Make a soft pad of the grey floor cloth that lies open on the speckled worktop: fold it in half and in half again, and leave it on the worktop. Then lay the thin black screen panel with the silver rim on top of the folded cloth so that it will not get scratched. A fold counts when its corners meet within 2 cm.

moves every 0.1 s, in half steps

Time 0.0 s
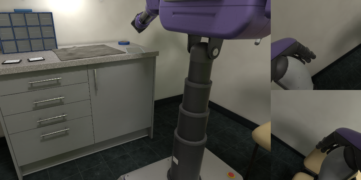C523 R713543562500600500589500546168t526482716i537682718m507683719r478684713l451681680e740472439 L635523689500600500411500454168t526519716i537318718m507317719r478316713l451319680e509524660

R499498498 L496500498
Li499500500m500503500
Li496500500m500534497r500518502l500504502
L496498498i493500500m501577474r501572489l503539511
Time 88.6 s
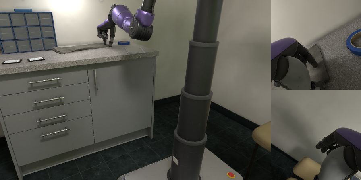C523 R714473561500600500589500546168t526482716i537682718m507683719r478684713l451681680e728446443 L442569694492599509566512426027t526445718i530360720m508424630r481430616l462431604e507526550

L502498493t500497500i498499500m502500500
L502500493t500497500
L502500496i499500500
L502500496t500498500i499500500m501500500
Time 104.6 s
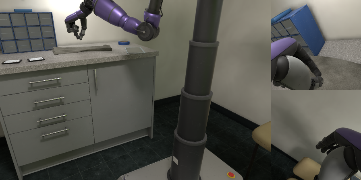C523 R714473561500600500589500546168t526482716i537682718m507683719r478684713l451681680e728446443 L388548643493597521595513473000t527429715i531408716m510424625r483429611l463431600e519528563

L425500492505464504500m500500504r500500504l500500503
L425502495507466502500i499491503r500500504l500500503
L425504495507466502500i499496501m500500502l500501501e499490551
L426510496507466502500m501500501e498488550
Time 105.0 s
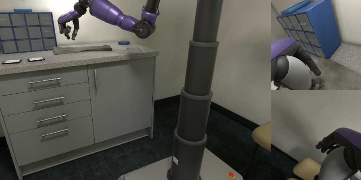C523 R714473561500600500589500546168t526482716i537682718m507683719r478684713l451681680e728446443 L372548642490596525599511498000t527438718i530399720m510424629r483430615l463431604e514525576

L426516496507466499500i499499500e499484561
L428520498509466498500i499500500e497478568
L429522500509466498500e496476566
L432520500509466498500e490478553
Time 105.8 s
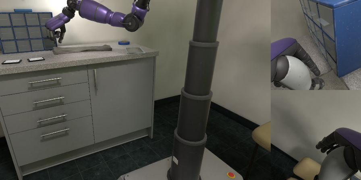C523 R714473561500600500589500546168t526481716i537682718m507683719r478684713l451681680e728446443 L345556643485593533591500541001t527438718i528398720m511424630r483430616l463432604e496516588

L489502499500496503500e516508495
hold
L499500498
hold
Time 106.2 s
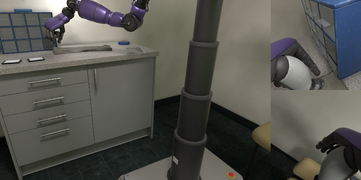C523 R714473561500600500589500546168t526482716i537682718m507683719r478684713l451681680e728446443 L344556643483593533590501543001t527438718i528398720m511424630r483430616l463432604e495516587

hold
L496502498
L496502498
hold
hold
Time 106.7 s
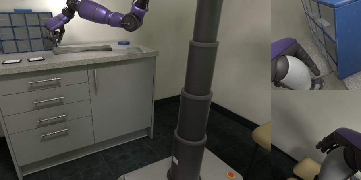C523 R714473561500600500589500546168t526482716i537682718m507683719r478684713l451681680e728446443 L344556642483593533590501543001t527438718i528398720m511424630r483430616l463432604e495516587

L493514518
L491526537
L488534547
L488536547500498503500
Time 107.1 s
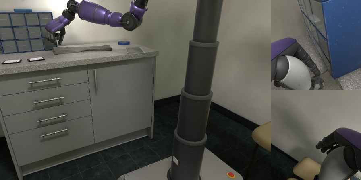C523 R714473561500600500589500546168t526482716i537682718m507683719r478684713l451681680e728446443 L343561649484593533590500543001t527438718i528398720m511424630r483430616l463432604e493514590

L493534533
L497530515
L496528505e519512492
L497526500e517514482
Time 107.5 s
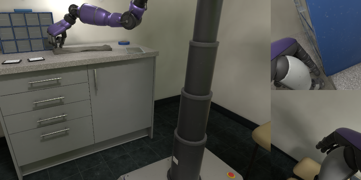C523 R714473561500600500589500546168t526482716i537682718m507683719r478684713l451681680e728446443 L342568654483593533590501544001t527438718i528398720m511424630r483430616l463432604e492513591

L498518497
L496506498
L492504496e511508491
L488504494t499500500e502506483
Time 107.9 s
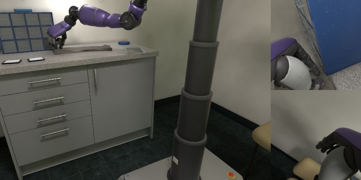C523 R714473561500600500589500546168t526482716i537682718m507683719r478684713l451681680e728446443 L341569654482593533590502544001t527438718i528399719m511424630r483430616l463432604e491514588

L484504492
L483504491t499499500
L485504491
L484504492
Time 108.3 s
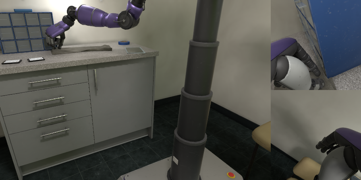C523 R714473561500600500589500546168t526482716i537682718m507683719r478684713l451681680e728446443 L339569653483593533590501544001t526439718i528400719m511424630r483430616l463432604e488513586

L483504491i499497501
L483504491t499498499i499496501
Lt499497499
L495502496
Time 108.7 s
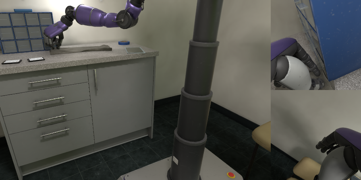C523 R714473561500600500589500546168t526482716i537682718m507683719r478684713l451681680e728446443 L337569651483593533590501543001t526439718i528400719m511424630r483430616l463432604e486512585

L496496498i499496501
L498488497
L502474493
L509460485i500499500
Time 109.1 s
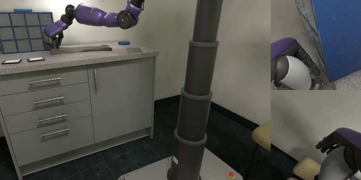C523 R714473561500600500589500546168t526482716i537682718m507683719r478684713l451681680e728446443 L337566651482593533590501544000t526437717i527397720m511423630r483430616l463432604e487512585

L519454475t500501501i500501500
L526458465
L526468465t501501500
L520478474
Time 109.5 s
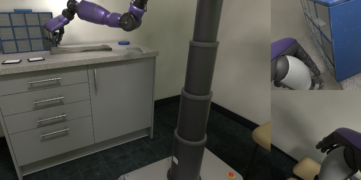C523 R714473561500600500589500546168t526482716i537682718m507683719r478684713l451681680e728446443 L343557644481592533590503544001t526437718i528398720m511424630r483430616l463432604e492516582

L509490485
L499498496
hold
hold
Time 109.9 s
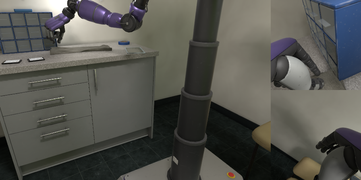C523 R714473561500600500589500546168t526482716i537682718m507683719r478684713l451681680e728446443 L344555643482593533590502544001t526438717i528398720m511424630r483430616l463432604e493517582

hold
hold
L499500498
L499500498
hold
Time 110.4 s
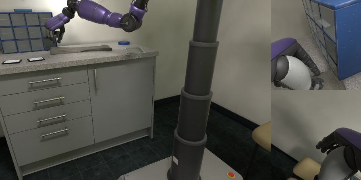C523 R714473561500600500589500546168t526482716i537682718m507683719r478684713l451681680e728446443 L344555643482593533590501544001t526438717i528398720m511424630r483430616l463432604e493517582

hold
L519494505495506504500t500508500i499492499
L544486511491514507500t500517500i499484499
L568480516485518509500t500524500i499477500
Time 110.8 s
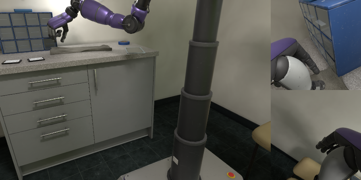C523 R714473561500600500589500546168t526482716i537682718m507683719r478684713l451681680e728446443 L351553644480594529592508538018t526449717i527387719m511423630r483430616l463432604e497519580

L583480519483522511500t500521500i499479500
L591480523480526510500i499487500
L592482525479528509500
L591486533478528504500e553520467
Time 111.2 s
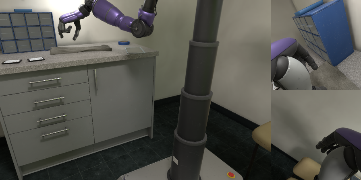C523 R714473561500600500589500546168t526482716i537682718m507683719r478684713l451681680e728446443 L371548648474595517596523518043t526466717i526370719m511423630r483430616l463432604e511525571

L591492539477526500500e540514477
L588494545474526500500e534510491
L588498551473524498500e528506501
L586500552473524498500
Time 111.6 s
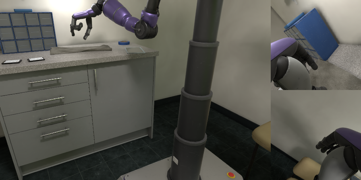C523 R714473561500600500589500546168t526482716i537682718m507683719r478684713l451681680e728446443 L390546658472596502596528496043t526466717i526370719m511424630r483430616l463432604e517527567

L586500552472524496500
L588502551474524495500
L587504554474524495500
L585512558471522492500e513496536
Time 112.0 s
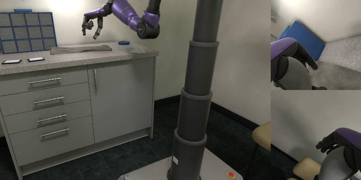C523 R714473561500600500589500546168t526482716i537682718m507683719r478684713l451681680e728446443 L407546667470595488593527477043t526466717i526370719m511424630r483430616l463432604e520527569

L585518563470520490500e508492549
L581526566470520488500e512488561
L581530569472518486500e514486570
L577528567472518486500
